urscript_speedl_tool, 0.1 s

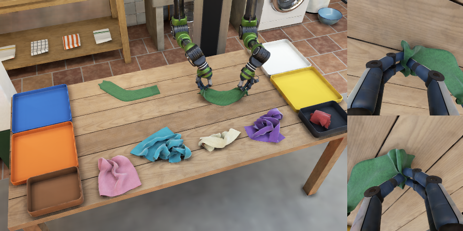R 172 1318 1416, 0 100 0, -87 0 49, 0, tips 0 -10 145, 12 4 146, -12 5 147. L 412 1316 1401, 0 100 0, -88 0 -47, 0, tips 0 8 146, 12 -8 147, -12 -7 147. Base. Camera 1393, 0 74 67, 100 0 0

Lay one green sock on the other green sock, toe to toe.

speedl(in_tool([0.000, 0.000, 0.000, 0.00, 0.00, 0.00]), a=5) # right
rq_move(255) # right
set_thumb([0.000, 0.000, 0.000]) # right
set_index([0.000, 0.000, 0.000]) # right
set_middle([0.000, 0.000, 0.000]) # right
speedl(in_tool([0.000, 0.000, 0.000, 0.00, 0.00, 0.00]), a=5) # left
rq_move(255) # left
set_thumb([0.000, 0.000, 0.000]) # left
set_index([0.000, 0.000, 0.000]) # left
set_middle([0.000, 0.000, 0.000]) # left
set_base([0.000, 0.000, 0.00])
